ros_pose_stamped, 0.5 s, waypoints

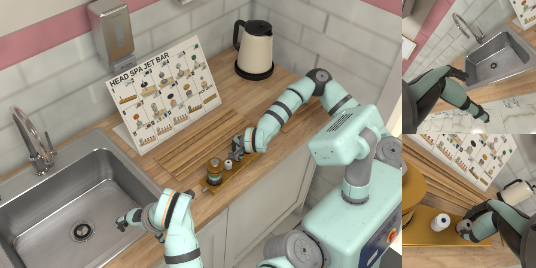R 482 -3 55, 1 1 -100, 88 -47 0, 20, tips 11 23 104, 20 54 105, 5 56 105. L 355 480 271, 0 1 -100, -91 -42 -1, 81, tips 13 10 103, 18 -89 104, 3 -90 105. Base. Camera -89 690 1118, 50 -46 -73, -68 -73 -1
right_pose: {position: {x: 0.4819, y: -0.0032, z: 0.0551}, orientation: {x: -0.858, y: -0.514, z: -0.005, w: 0.003}}
right_gripper: {position: 0.0197}
right_thumb: {thumb_x: 0.0113, thumb_y: 0.0226, thumb_z: 0.1040}
right_index: {index_x: 0.0199, index_y: 0.0541, index_z: 0.1048}
right_middle: {middle_x: 0.0054, middle_y: 0.0555, middle_z: 0.1050}
left_pose: {position: {x: 0.3553, y: 0.4803, z: 0.2714}, orientation: {x: -0.843, y: 0.539, z: -0.001, w: 0.004}}
left_gripper: {position: 0.0806}
left_thumb: {thumb_x: 0.0127, thumb_y: 0.0103, thumb_z: 0.1033}
left_index: {index_x: 0.0178, index_y: -0.0890, index_z: 0.1043}
left_middle: {middle_x: 0.0034, middle_y: -0.0895, middle_z: 0.1052}
base: {forward: 0.0000, left: 0.0000, turn_left: 0.000}

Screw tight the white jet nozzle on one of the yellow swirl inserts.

right_pose: {position: {x: 0.4808, y: -0.0035, z: 0.0544}, orientation: {x: -0.591, y: -0.806, z: 0.002, w: 0.004}}
right_gripper: {position: 0.0294}
right_thumb: {thumb_x: 0.0118, thumb_y: 0.0166, thumb_z: 0.1042}
right_index: {index_x: 0.0200, index_y: 0.0595, index_z: 0.1049}
right_middle: {middle_x: 0.0053, middle_y: 0.0611, middle_z: 0.1052}
left_pose: {position: {x: 0.3561, y: 0.4787, z: 0.2719}, orientation: {x: -0.842, y: 0.539, z: 0.000, w: 0.004}}
base: {forward: 0.0005, left: 0.0005, turn_left: 0.000}
